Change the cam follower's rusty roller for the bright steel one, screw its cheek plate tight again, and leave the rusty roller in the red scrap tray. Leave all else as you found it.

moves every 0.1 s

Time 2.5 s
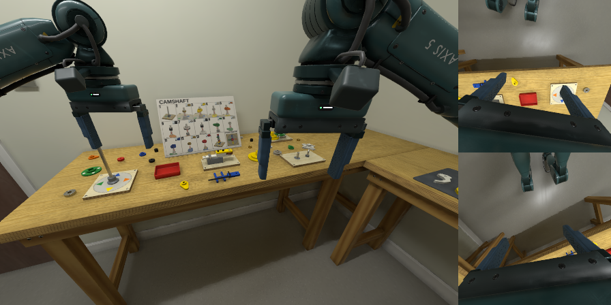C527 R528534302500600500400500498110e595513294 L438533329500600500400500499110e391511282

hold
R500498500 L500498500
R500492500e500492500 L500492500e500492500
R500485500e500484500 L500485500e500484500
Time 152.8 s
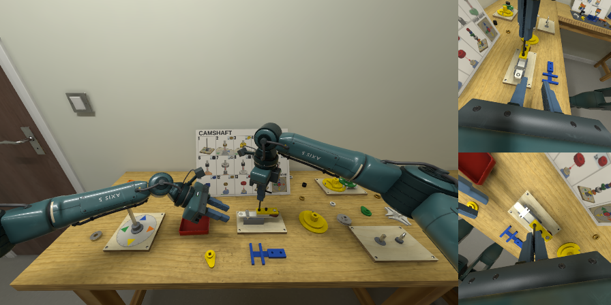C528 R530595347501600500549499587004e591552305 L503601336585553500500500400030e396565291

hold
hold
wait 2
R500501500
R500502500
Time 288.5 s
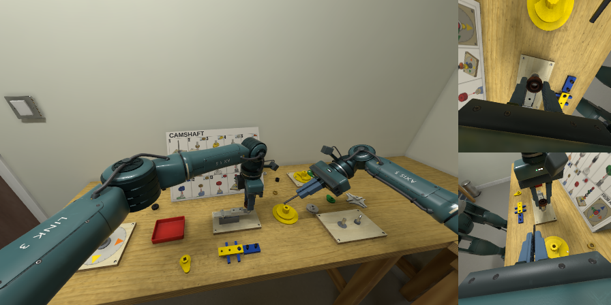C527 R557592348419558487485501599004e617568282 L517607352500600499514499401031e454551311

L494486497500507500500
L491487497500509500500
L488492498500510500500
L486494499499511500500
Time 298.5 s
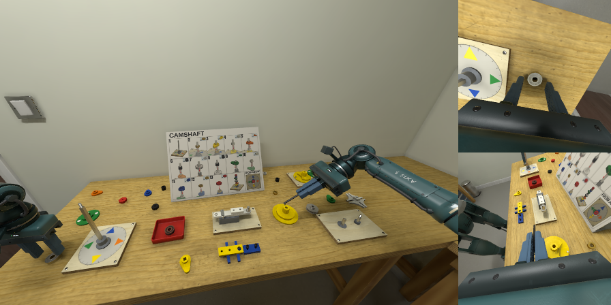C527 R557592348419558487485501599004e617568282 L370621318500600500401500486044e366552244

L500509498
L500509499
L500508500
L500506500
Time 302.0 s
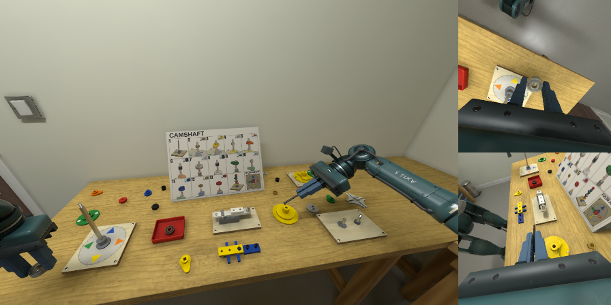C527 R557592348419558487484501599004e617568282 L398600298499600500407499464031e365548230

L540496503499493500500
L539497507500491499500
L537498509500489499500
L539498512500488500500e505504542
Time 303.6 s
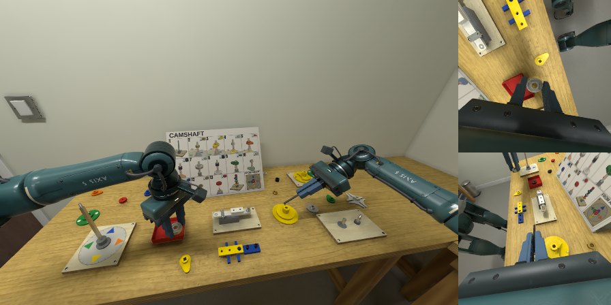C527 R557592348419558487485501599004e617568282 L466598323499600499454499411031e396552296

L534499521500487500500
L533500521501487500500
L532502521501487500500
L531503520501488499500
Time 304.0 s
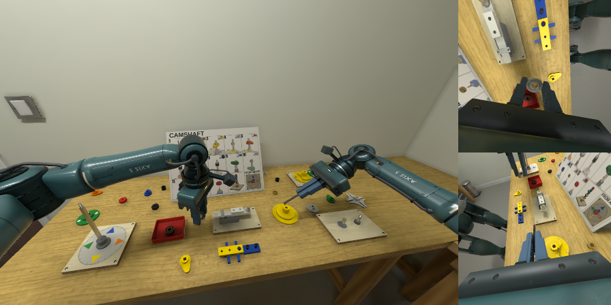C527 R557592348419558487485501599004e617568282 L481598332499600499473499404031e411552305

L530504518501489499500
L531504517500489500500
L530504517500489500500
L530503517501489500500
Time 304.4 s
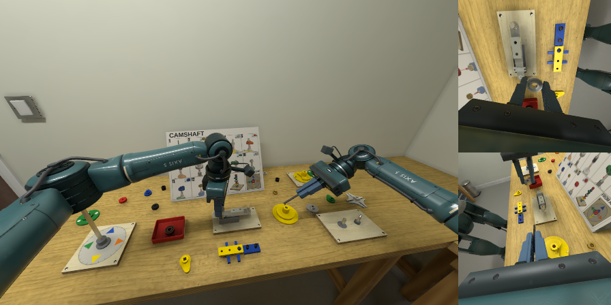C527 R557592348419558487485501599004e617568282 L494600340499600498490498401031e426552310

L530502517501490500500
L532501518501491500500
L532501517501492499500
L528502515501493499500
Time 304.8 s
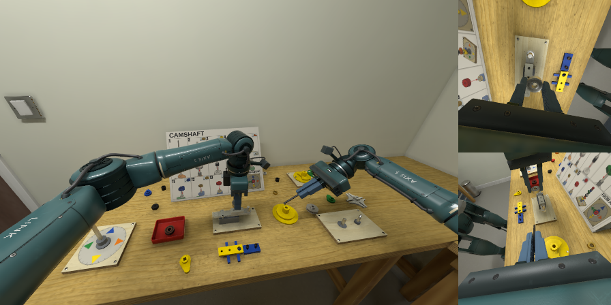C527 R557592348419558487485501599004e617568282 L508601348500600499505499400031e442551312

L523503513500493500500
L518505509500494500500
L512509505501495500500
L507516502
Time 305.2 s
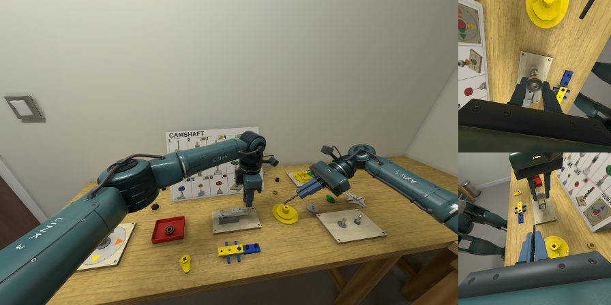C527 R557592348419558487485501599004e617568282 L516603352500600499514499401031e453552311

L504520501500499500500
L502514500
hold
hold
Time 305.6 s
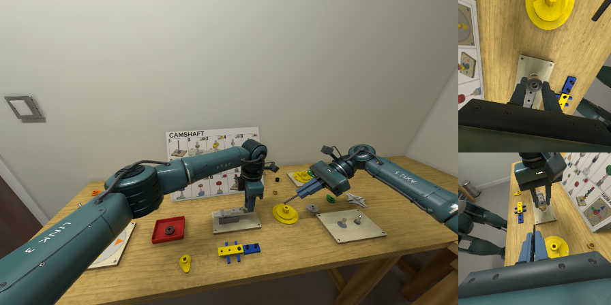C527 R557592348419558487485501599004e617568282 L517609352500600499515499401031e455555311

hold
hold
L500500501501500499500
hold
hold
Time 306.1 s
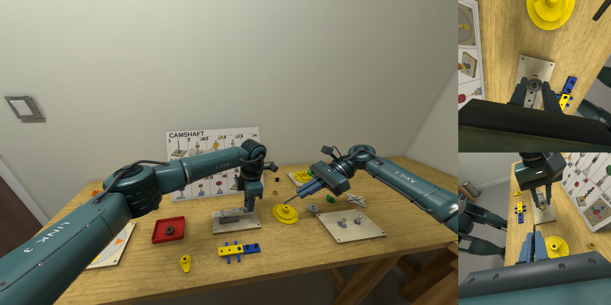C527 R557592348419558487485501599004e617568282 L517609352500600500515500401031e454555311

L500502500
L500503500
L500503500
L500503499
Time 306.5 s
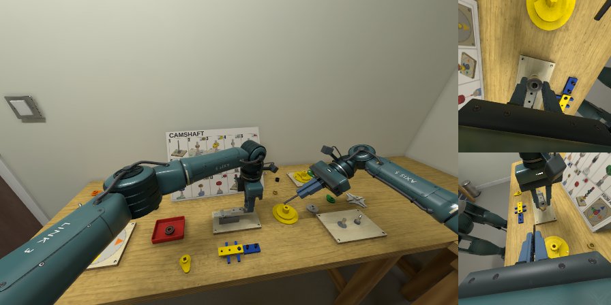C527 R557592348419558487485501599004e617568282 L517610352501600500515500401031e454555311

L500503499
L500503499
L499503499
L499503499
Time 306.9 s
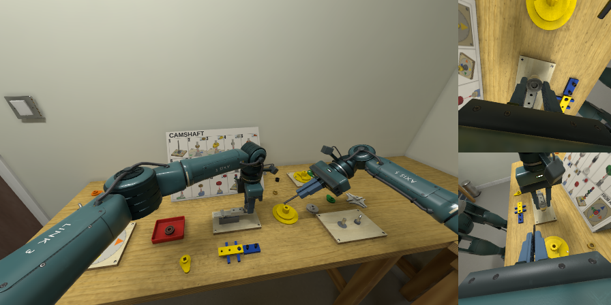C527 R557592348419558487485501599004e617568282 L517611352501600500515500401031e454556311

L499503499
L499504500
hold
L499502500
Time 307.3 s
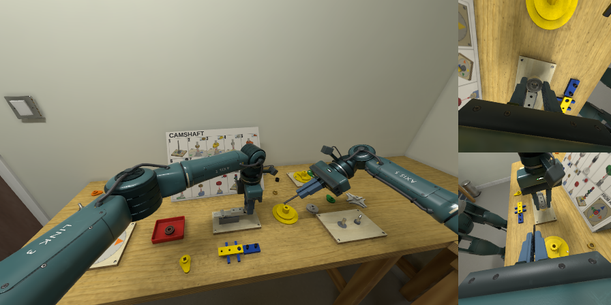C527 R557592348419558487485501599004e617568282 L517613352501600500515500401031e454557311

L500502500
L500502500
L500501500
L500501500
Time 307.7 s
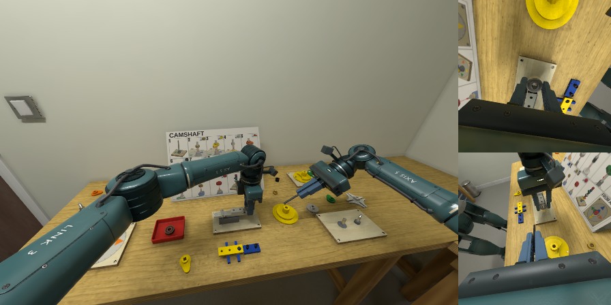C527 R557592348419558487485501599004e617568282 L517613352500600500515500401031e454557311

L500501500
hold
hold
L500501500
hold
L500502500
L500503500
hold
L500500500
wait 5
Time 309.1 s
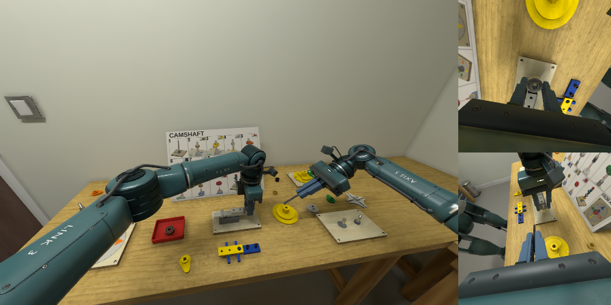C527 R557592348419558487485501599004e617568282 L518613352500600500515500401031e454557311

L500500500500500500515
L500500500500500500513
hold
hold
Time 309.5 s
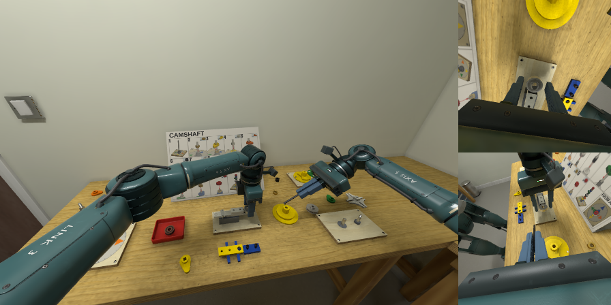C527 R557592348419558487485501599004e617568282 L517614352500600500515500401044e454557311

hold
hold
L500492500500500500496
L500484500
L500482499499500501500
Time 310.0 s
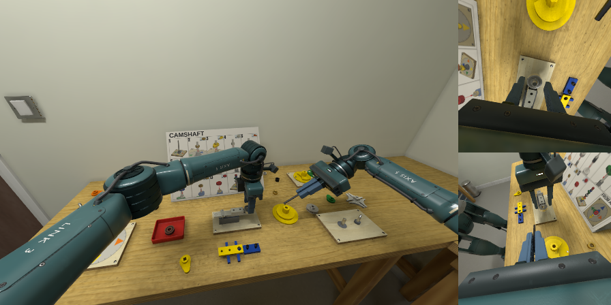C527 R557592348419558487485501599004e617568282 L517609352500600500515500401040e454555311

L498484496
L494487488
L488490479
L487494474
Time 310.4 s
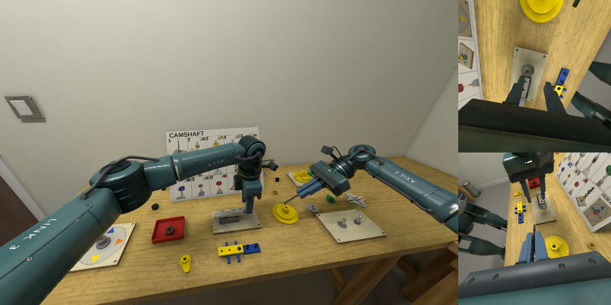C527 R557592348419558487485501599004e617568282 L514604345500600499515500401040e449553312

L488498473
L487503472
L485507471
L485510471
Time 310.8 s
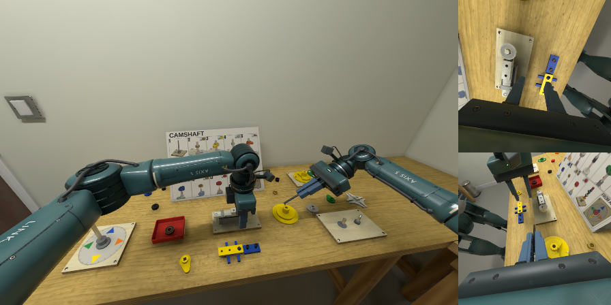C527 R557592348419558487485501599004e617568282 L508605333500600500515500401040e437554312

L486512473
L488513478
L491514483
L494516489
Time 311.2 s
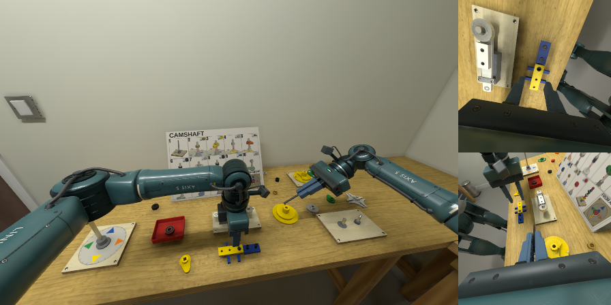C527 R557592348419558487485501599004e617568282 L503611324500600499515499401040e430558311

L497517493
L498519495
L499518497
L499510498
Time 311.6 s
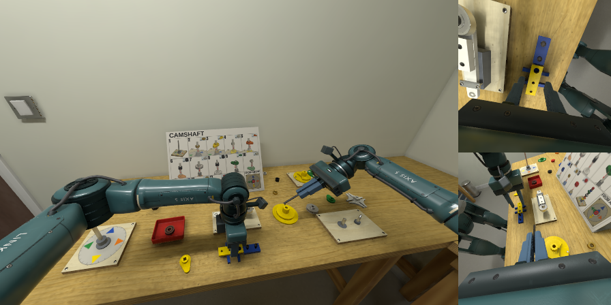C527 R557592348419558487485501599004e617568282 L503619322499600499515499401040e429562310

hold
L500500500
hold
L500501501500500500493
L500503500
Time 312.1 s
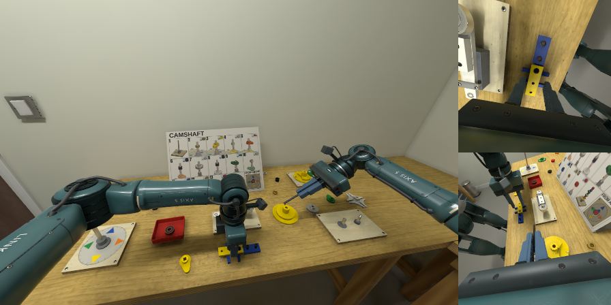C527 R557592348419558487485501599004e617568282 L502619322500600499515499401033e429562310

L500505500
L500506500
L500507501
L500507501
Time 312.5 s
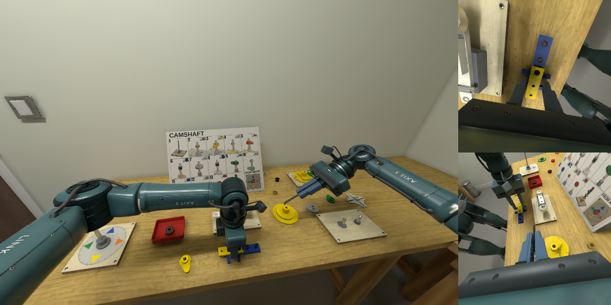C527 R557592348419558487485501599004e617568282 L502622322500600499515499401033e429564309

L500506500
hold
hold
hold
L500500500500500500494
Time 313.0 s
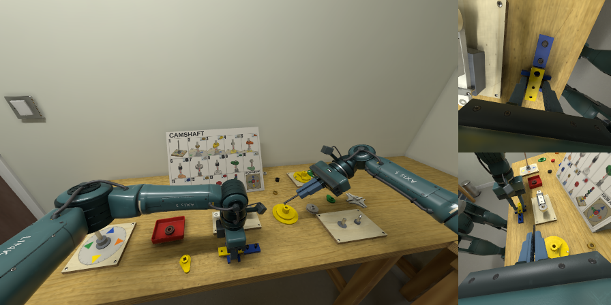C527 R557592348419558487485501599004e617568282 L502623322500600499515499401033e429564309

hold
L500500500500500500494
L500500500500500500494
L500500500500500500494
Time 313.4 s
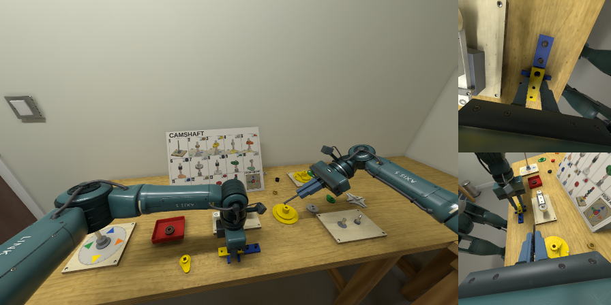C527 R557592348419558487485501599004e617568282 L502624322500600499515499401023e429564309

hold
L500500500500500500494
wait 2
L500493500
L500487501
L500483501
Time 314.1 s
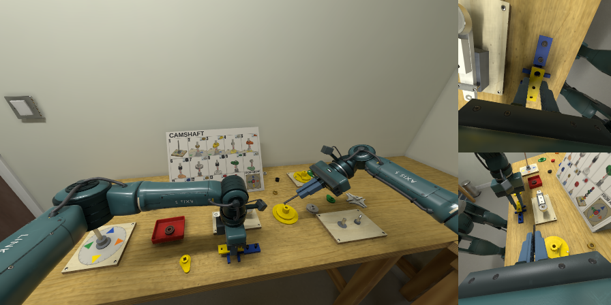C527 R557592348419558487485501599004e617568282 L502620322500600499515499401023e429563310

L500481501
L501478503
L502475506
L503477510
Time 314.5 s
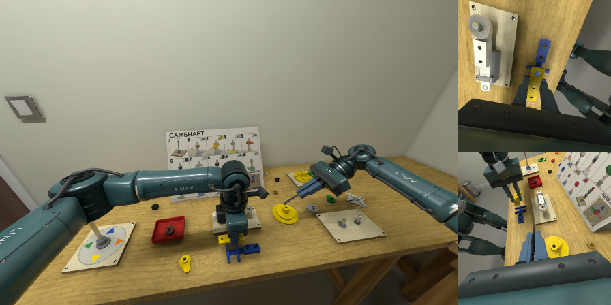C527 R557592348419558487485501599004e617568282 L503610324500600499515499401023e429558310

L504481513
L507486515
L508490518
L509492522
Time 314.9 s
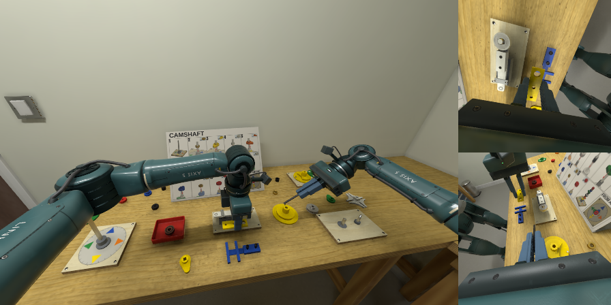C527 R557592348419558487485501599004e617568282 L506604332499600499515499401023e433554311

L510493526
L510494527
L509495527
L506498525
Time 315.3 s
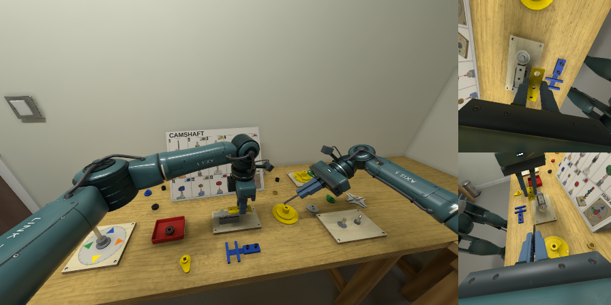C527 R557592348419558487485501599004e617568282 L510601343499600498515499401023e442552312

L505502523
L503507520
L502511515
L502513509
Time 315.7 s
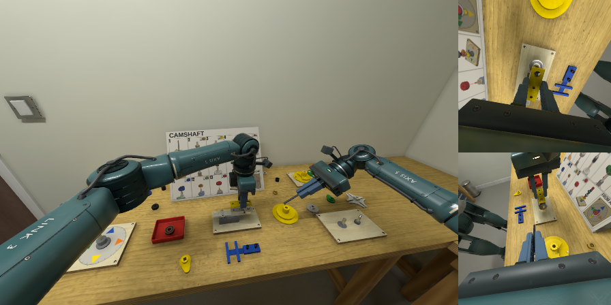C527 R557592348419558487485501599004e617568282 L511605351499600499515499401023e447552312

L501514503
L500509500
hold
L500500500
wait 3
L501501499
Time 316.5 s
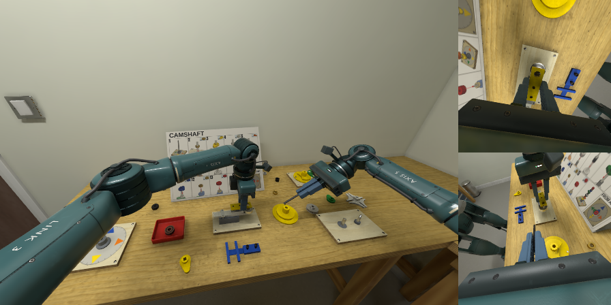C527 R557592348419558487485501599004e617568282 L512608352500600499515499401023e448554312

L502502499
L502502499
L501502499
L501502499500501499500
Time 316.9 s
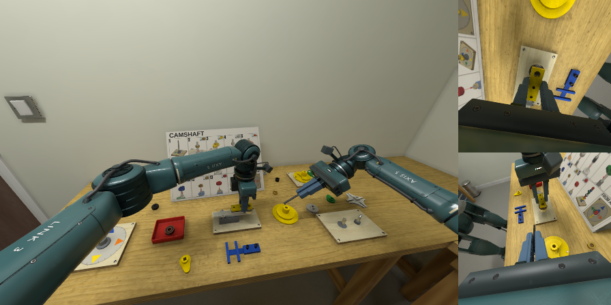C527 R557592348419558487485501599004e617568282 L512609351500600499515499401023e449555312

L500502500
L500502501
L500503501
L501503501
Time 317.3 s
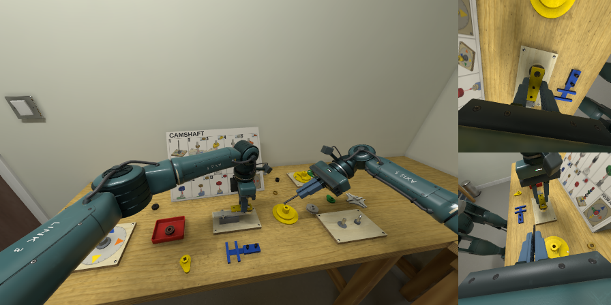C527 R557592348419558487485501599004e617568282 L512610352500600499514499401023e448555312

L501503500
L501503500
L500499500
hold
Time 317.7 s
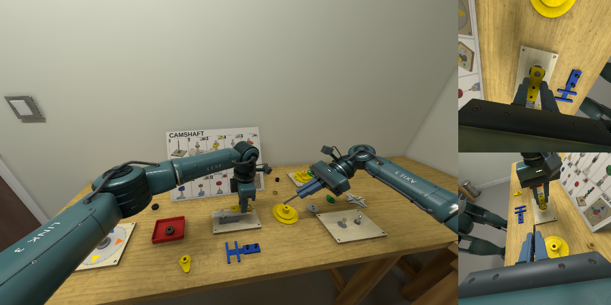C527 R557592348419558487485501599004e617568282 L512610351500600499514499401023e448556312

hold
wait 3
L501501500
L501502500
L501503500
